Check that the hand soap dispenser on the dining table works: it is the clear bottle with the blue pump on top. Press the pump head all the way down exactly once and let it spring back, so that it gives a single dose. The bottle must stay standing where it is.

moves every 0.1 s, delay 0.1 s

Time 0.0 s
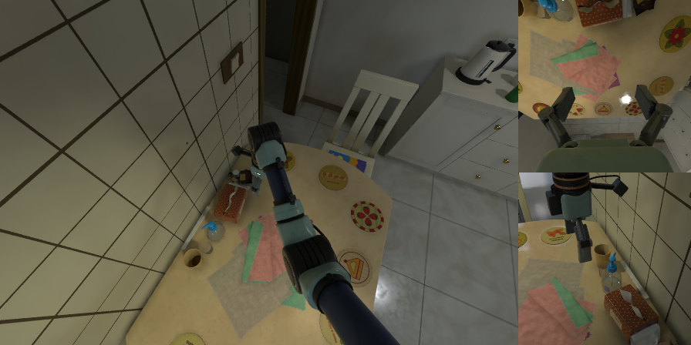C560 R504667338500600500543500590096e528626268

hold
B505500500
B517500500
B533500500
B546500500
B555500500
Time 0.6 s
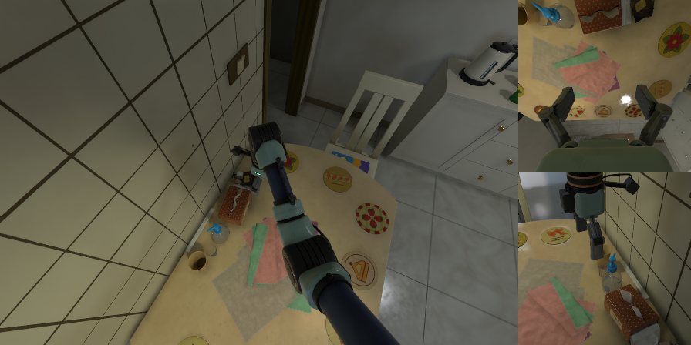C559 R505663337500600500543500590096e530623265

B555500500
B550500500
B540500499
B524500499
hold
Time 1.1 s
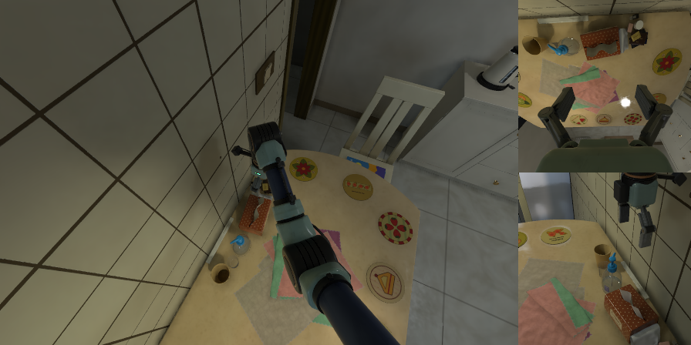C560 R505664340500600500544500590096e530623269

hold
hold
hold
hold
hold
R499503497500500500484
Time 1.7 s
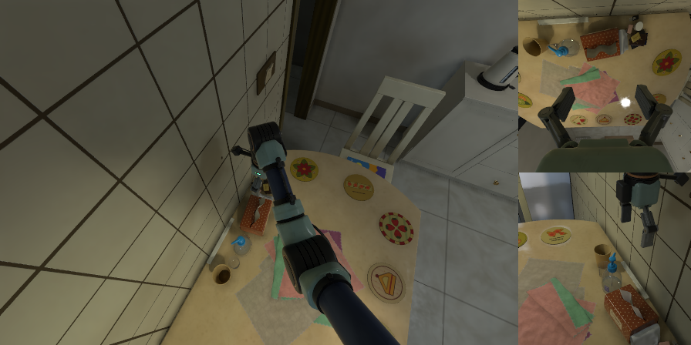C559 R503662339500600500544500590096e526622268

R497506494500500500469
R493512488
R490517483500500500465
R487524477
R485528474500500500477
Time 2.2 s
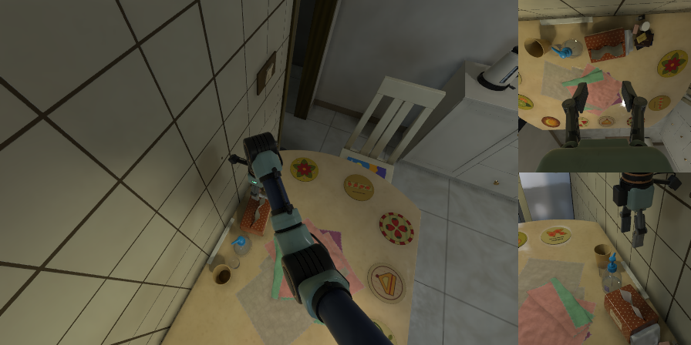C559 R499669332500600500545500590049e525626262

R484533470
R484534468500500500474
R483535466
R482533468500500501479
R483532470
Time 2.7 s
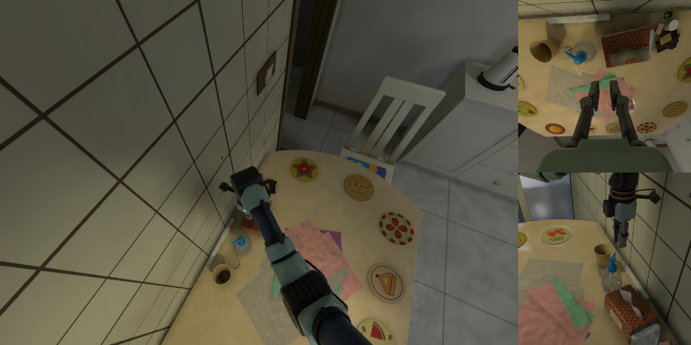C559 R490685318501600500544500590016e525632251

R483530473500500500488
R485526476
R489519481
R493513487500500501500
R495509491
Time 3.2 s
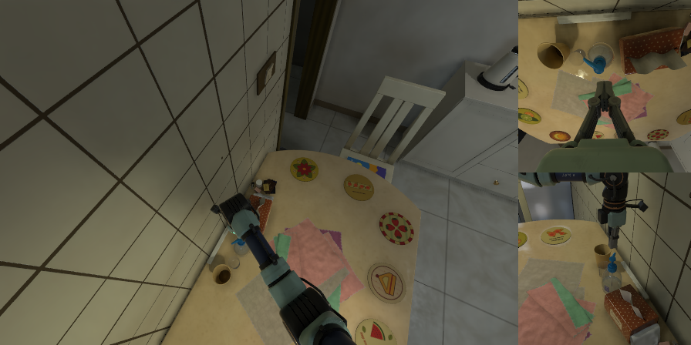C559 R483699305501600500545500589000e525636242

R497505496
hold
hold
hold
R500503500
R500507500
